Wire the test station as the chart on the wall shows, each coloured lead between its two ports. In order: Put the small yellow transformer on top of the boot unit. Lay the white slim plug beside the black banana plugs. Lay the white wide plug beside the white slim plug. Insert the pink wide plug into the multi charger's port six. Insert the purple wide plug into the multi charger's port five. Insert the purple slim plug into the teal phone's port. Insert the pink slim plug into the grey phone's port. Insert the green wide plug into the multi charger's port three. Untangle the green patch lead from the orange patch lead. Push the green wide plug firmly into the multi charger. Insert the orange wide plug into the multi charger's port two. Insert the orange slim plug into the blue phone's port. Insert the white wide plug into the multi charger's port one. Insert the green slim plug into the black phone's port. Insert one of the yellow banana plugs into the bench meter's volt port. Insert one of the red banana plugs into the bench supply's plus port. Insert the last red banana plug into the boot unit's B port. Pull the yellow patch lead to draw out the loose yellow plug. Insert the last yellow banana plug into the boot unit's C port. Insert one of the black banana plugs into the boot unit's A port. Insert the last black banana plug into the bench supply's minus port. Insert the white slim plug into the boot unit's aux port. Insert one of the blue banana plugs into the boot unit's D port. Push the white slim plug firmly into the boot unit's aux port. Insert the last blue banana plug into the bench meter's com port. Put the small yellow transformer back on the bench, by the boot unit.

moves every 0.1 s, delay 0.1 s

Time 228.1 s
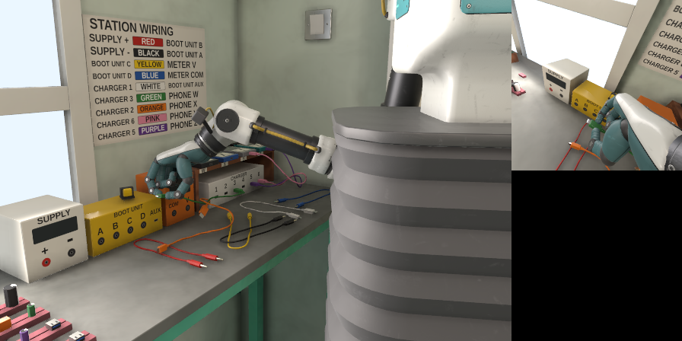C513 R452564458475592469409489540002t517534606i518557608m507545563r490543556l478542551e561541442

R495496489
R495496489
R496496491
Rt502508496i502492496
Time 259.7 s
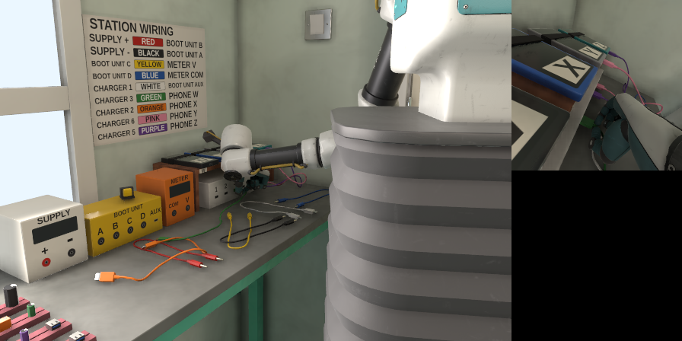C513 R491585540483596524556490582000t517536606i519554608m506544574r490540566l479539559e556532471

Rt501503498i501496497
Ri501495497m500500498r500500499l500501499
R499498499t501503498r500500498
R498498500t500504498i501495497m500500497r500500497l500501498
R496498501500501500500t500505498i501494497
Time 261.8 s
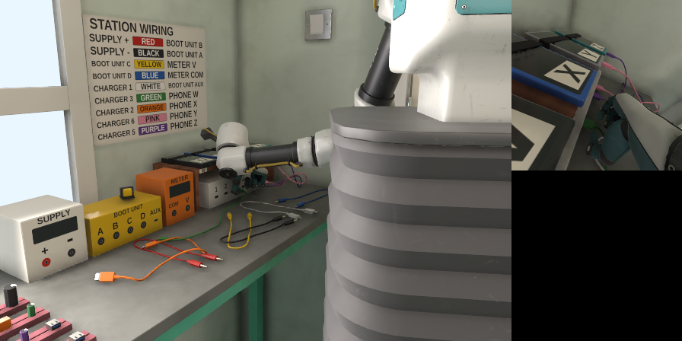C513 R490583540484596525560490579014t518527608i518567608m507544572r490540565l479539559e554532471

R513477476500495500500t500502499
R514474465500491500500r500500501
R514472456500488499500
R511473451500485499500
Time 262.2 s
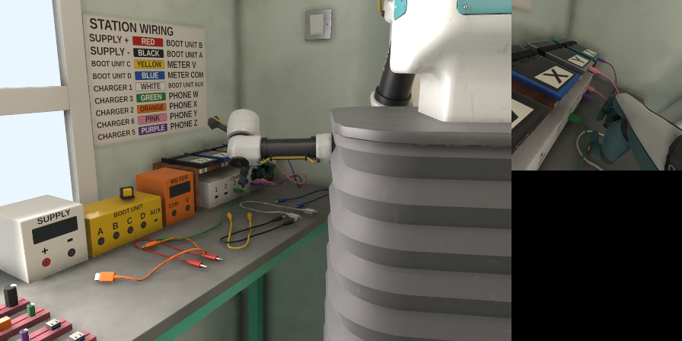C513 R496574530482595523553490584011t518529606i518565608m507544574r490540566l479539559e565533471

R507477452500485500500
R504483457500486500500
R501487466500489500500
R499491476500492500500
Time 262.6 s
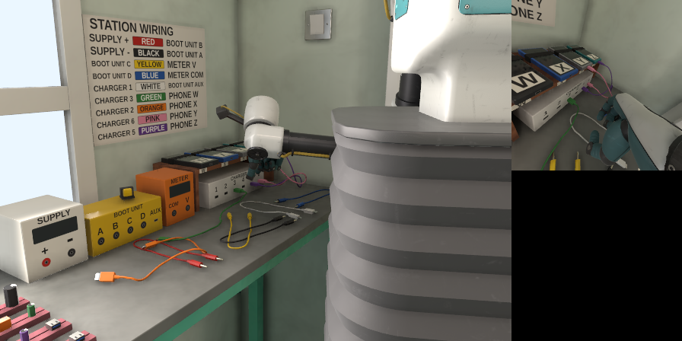C513 R499566513478595520536489593011t518529606i518565608m507544574r490540566l479539559e577536463

R499495486
hold
hold
hold
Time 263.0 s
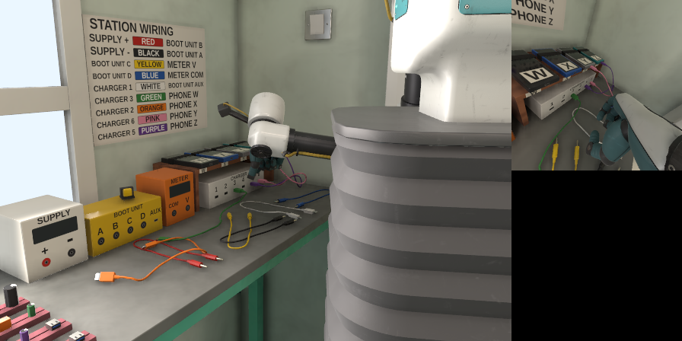C513 R499565508477595519532489594011t518529606i518565608m507544574r490540566l479539559e579537458

B500500503
B500502512
R499498499 B501505526
B502508540
B503511551
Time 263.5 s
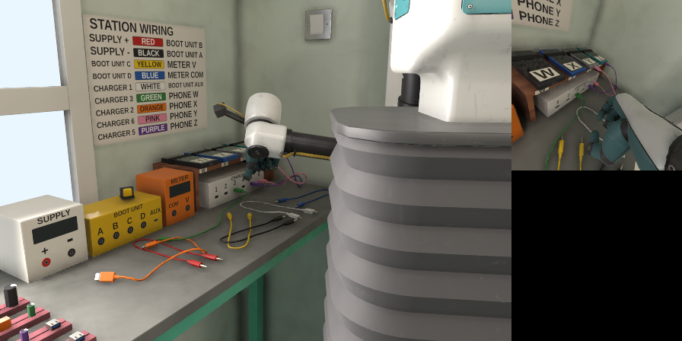C513 R495565505476595518528489595011t518529606i518565608m507544574r490540566l479539559e576537458

B503513560
B504515569
B504516575
B503516577
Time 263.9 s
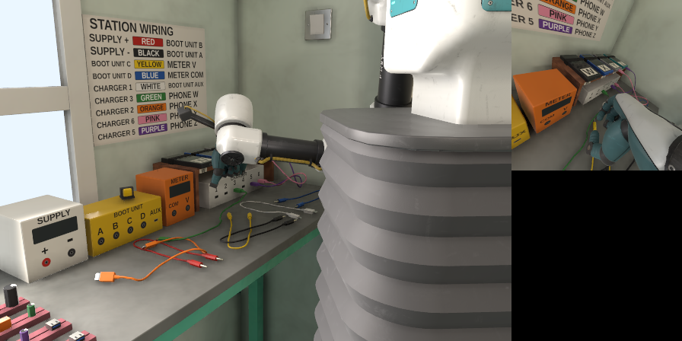C513 R474564486474595513511489599011t518529606i518565608m507544574r490540566l479539559e562537454

B503516576
B503516573
B503514568
B503512559
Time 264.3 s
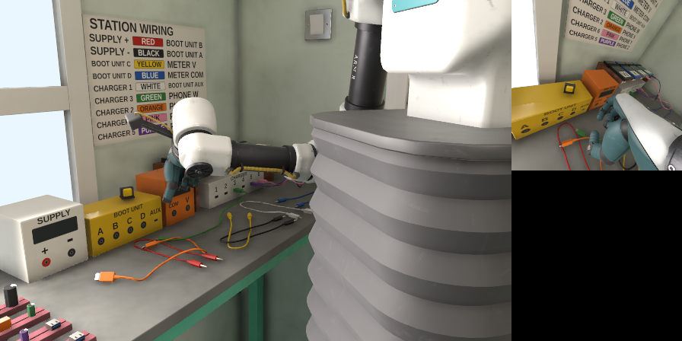C513 R452565457471596507489489599011t518529606i518565608m507544574r490540566l479539559e546537445

B503510549
B502508537
B501505524
R501498500500499500500
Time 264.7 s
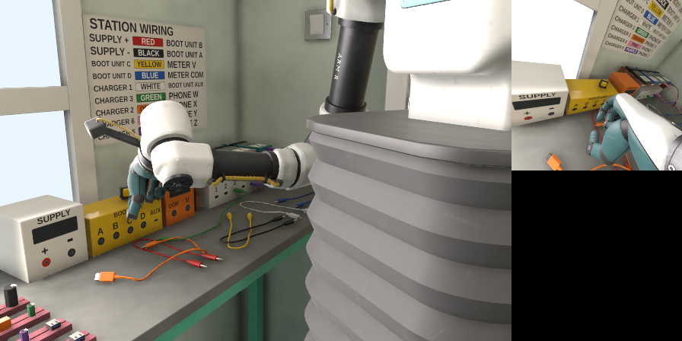C513 R441565435471596503475489596011t518529606i518565608m507544574r490540566l479539559e536537438

hold
R501499500
hold
hold
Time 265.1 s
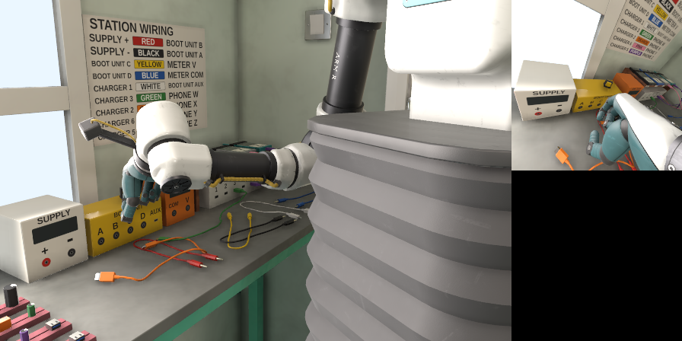C513 R441565433471596502472489595011t518529606i518565608m507544574r490540566l479539559e535537438

hold
R500503493500501500500t500504500i500495500
R499508488500504500500
R499518479501508500500i501495500
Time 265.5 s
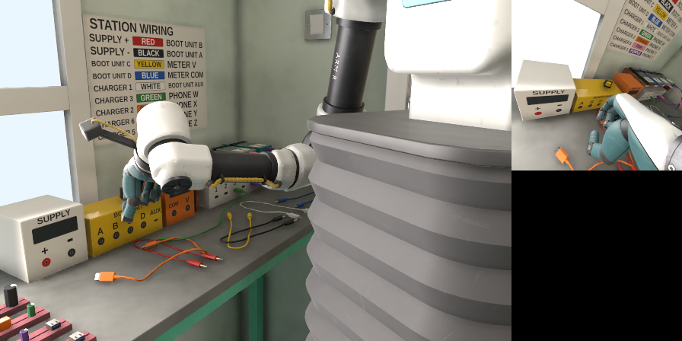C513 R441565432471596502473489596010t518530606i518564608m507544574r490540566l479539559e535537436

R499526473502511500500t500502500i501495500
R499530472502514500500t500502500i501495500
R498528477502515500500t500498500i500495500
R499522486501512500500t500496500i500495500
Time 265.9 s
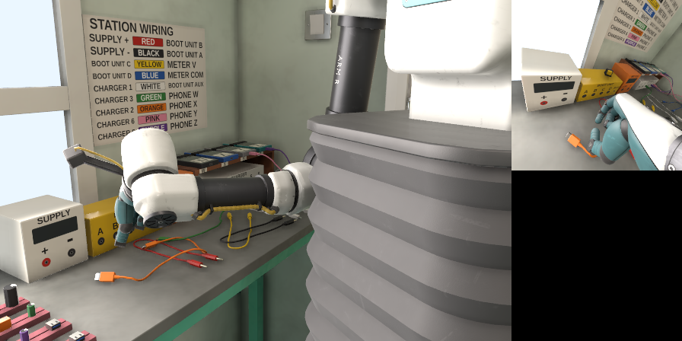C513 R441574424471595508486488598002t518534606i519557608m507544574r490540566l479539559e534541419

R500516492500509500500i501495500
R500507497t500506498i501496497m500500499r500500499
Rt500505500i500498499m499500500
hold
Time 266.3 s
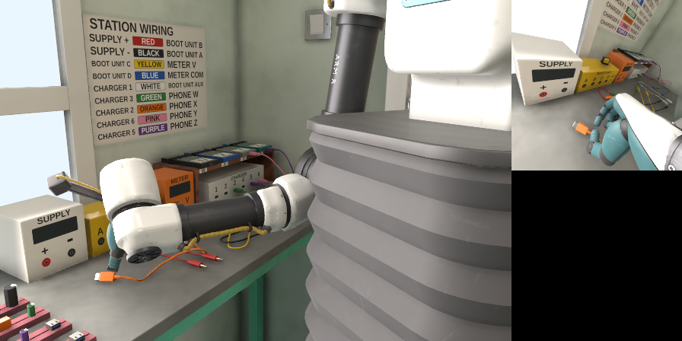C513 R440581420473595512499487599001t518532606i520552607m507544574r490540566l479539559e531541412

Rt500503501m500500501
R501499499t500504500r500500501
hold
Rt500505500
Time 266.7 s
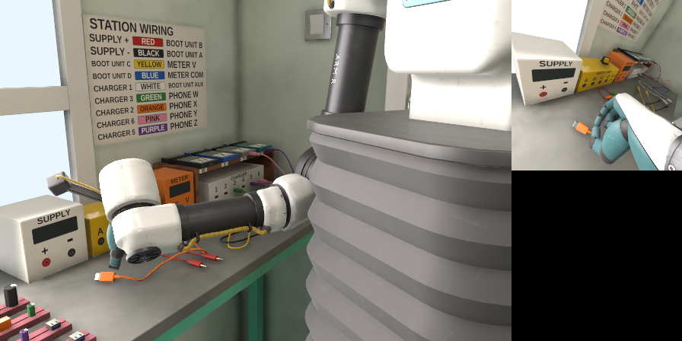C513 R440581420473595512499487599000t518538607i519551607m506544574r490540566l479539559e531541412

Rt500505500i500499500
R501499500t500505497i501494497m500500499r500500499
Rt502513491i503486491m500500497r500500497l500501498
Rt504520484i505480484l501500497
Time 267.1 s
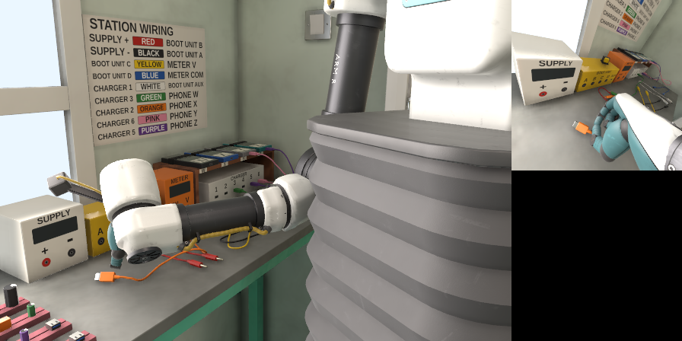C513 R440582420473595512499487599000t517541607i519551608m506544574r490540566l479539559e531541412

Rt504521484i505481484m500500497r500500497l501500497
Rm500500497r500500497l501501498
R498501499500501500500t503518488i504484488m500500497r500500497l500500498
R494505498500502500500t502515490i503486490m500500497r500500497l500500498
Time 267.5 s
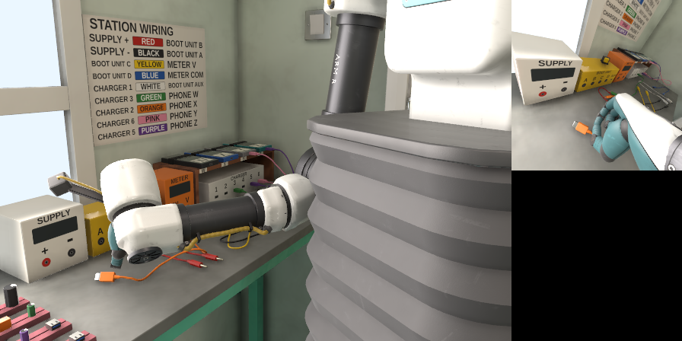C513 R440582420473595512499487599000t517541606i519550607m507544569r491540562l479540556e531541412

R491508497500502500500t502513492i503488492m500500497r500500497l500500498
R490508497501503501500t502512493i502489493m500500497r500500497l500501498
R492509498t502511494i502490494m500500497l500501498
R495509498500501500500t502510494i502491494m500500497r499501498l500501498
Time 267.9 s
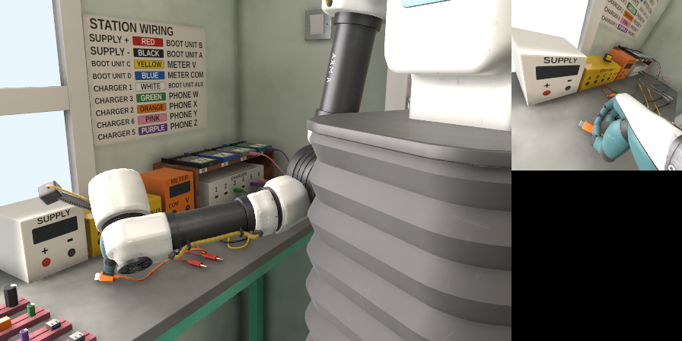C513 R437585420472595514502486599000t518541606i520550607m507544566r491540558l479540553e527541410

R499509500t501509494m500501498
R501505501i501492495m500501498l500501499
R502503503t501509495r500502499l500501499
R501502504t501508495
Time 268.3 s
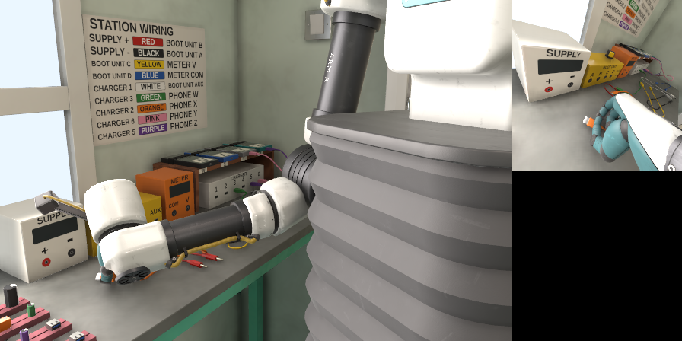C513 R436588420473595513503487599000t518541606i521550607m507545563r490541557l478541551e526541410

R501501505
R501499505i499494496r500501499
R501499504
hold
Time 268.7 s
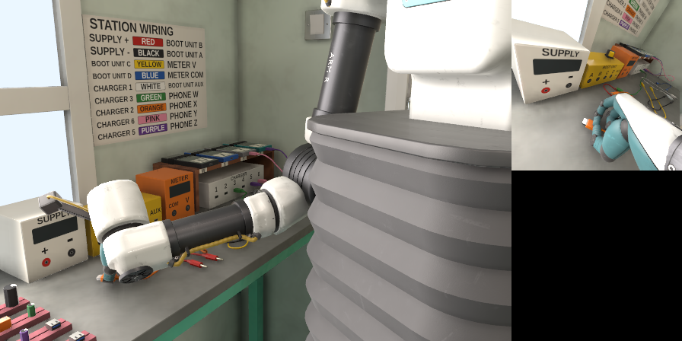C513 R436589422473595513503487599000t517541606i522550607m507545562r490543556l478542551e526541411

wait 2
R501500500
R501501501t501507496
R501502501t501503497i498497497m500500503r500499502l500499501
R500504500t500495501i497505500m500499506r500498506l501498505
R500506500t500491502i497512501m499499510r500497507l500499506
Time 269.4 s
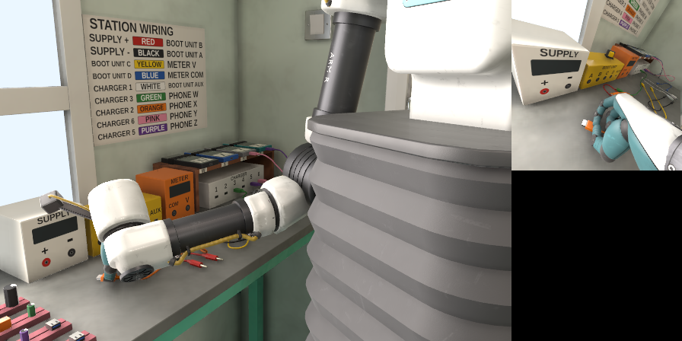C513 R436589422473595513503487599000t517541606i521550607m507545563r490543556l478542551e526541412

R500507499t500489503i498512501m500499508r500499507l501498507
R500508499t500488505i499508501m500500505
R500508499t499488505m500500502r500500502
Rt500488505r500500502l500500501
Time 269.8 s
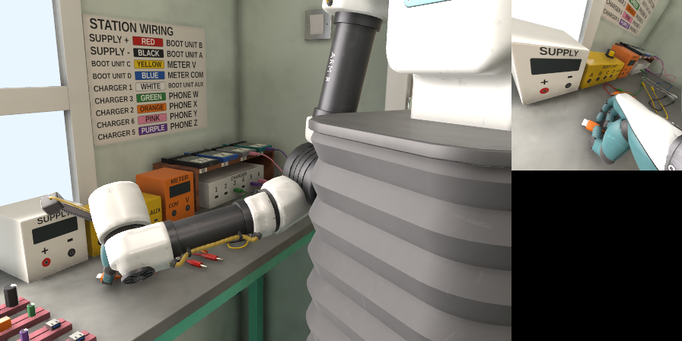C513 R436590423472595513503487599002t518537602i518562607m507543573r490540564l479539559e526541412

Rt499495505i500495500
R501507499t499498505
Ri500495500
Rt499499505i500495500
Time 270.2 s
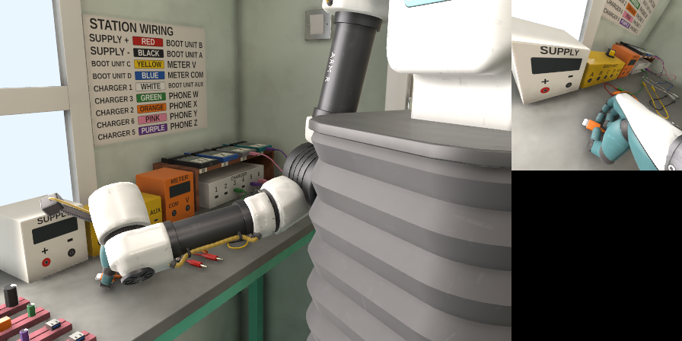C513 R436590422472595513503487599002t518535602i518560608m506543574r490540566l479539560e526541412

Rt499500504i500499499
R501504501
R501500501t499501504
R501495501
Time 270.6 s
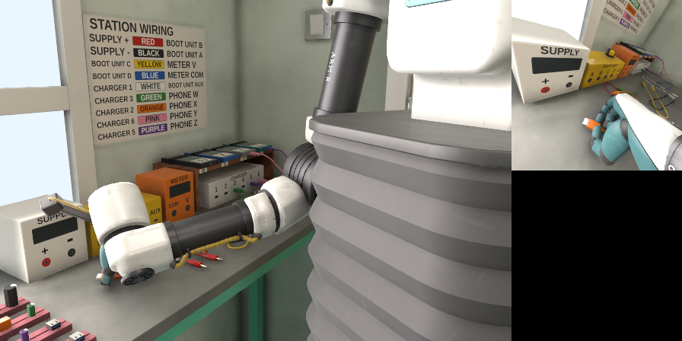C513 R436590422472595513503487599000t518537602i518560609m506543574r490540566l479539560e526541412

R501491501t499501503
R501486500
R501483499t500498500i500499499
R501487498t501502498i501495498m500500499r500500498l500500499
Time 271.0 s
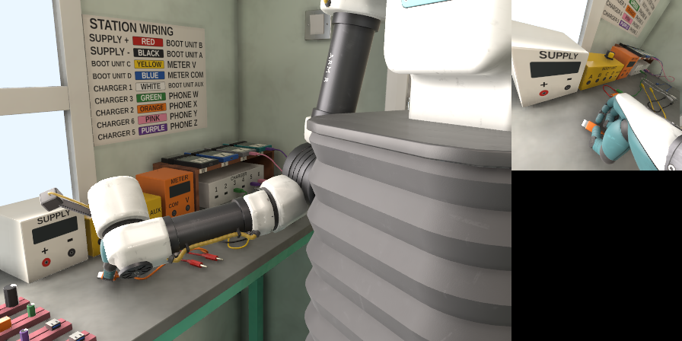C513 R436587423473595513503487599000t517538606i518559608m506543574r490540566l479539560e526541413

R501494499t500503500i500496500m500500501r499500500l501500500
Rt500503501i500496501m500500501l501500500
Ri500497501r500500501
Rt500503501i501496500
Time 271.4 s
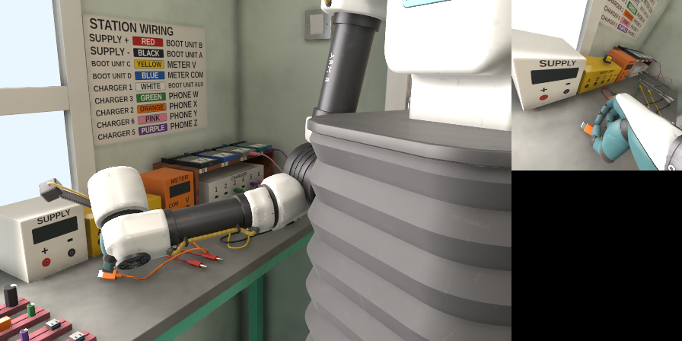C513 R437585423473595513503487599000t518540606i519555608m506543574r490540566l479539559e526541413

Rt500500499i500499499
R500498499t501504498i501496498m500500498r500500498l500500499
Rt501507496i501493496m500500497r500500497l500500497
R500497499t501508496i502492496m500500497r500500497
R500498499t501507496m500500497r500500497l501500497
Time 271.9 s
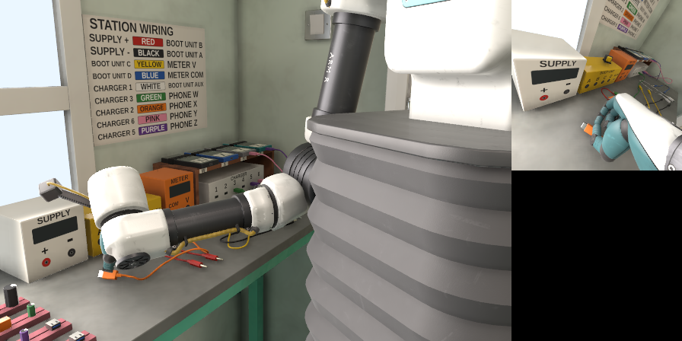C513 R436584423473595513503487599000t518542606i519552607m506543572r490540564l479539558e526541413

Rm500500497r500500497l501501497
Rm500500497r500500497
Ri498494497m500500497r500500497l500500498
R501499497501503500500t501506496i498495497r500500499l500500499
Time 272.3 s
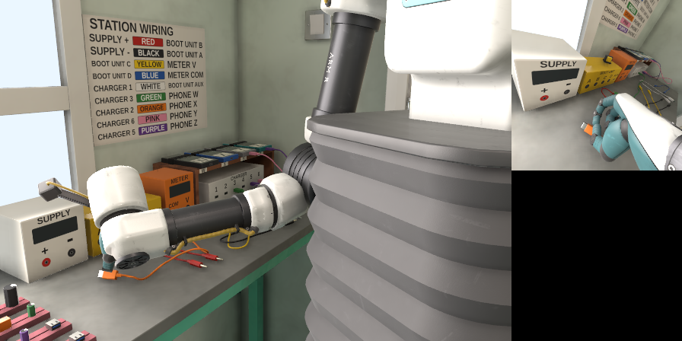C513 R436584423473595513503487599000t518542606i523551607m506543568r490540560l479540554e526541413

R501499492502509500500t500500499i498500499m500500502r500500502l501500502
R501500489503511500500t500494500i497507500m500500506l500500504
R500502488503507500500t500492501i497509501m500500506r499501505l500499503
R500505492503502500500t500494501i498507501m500500504l500500502
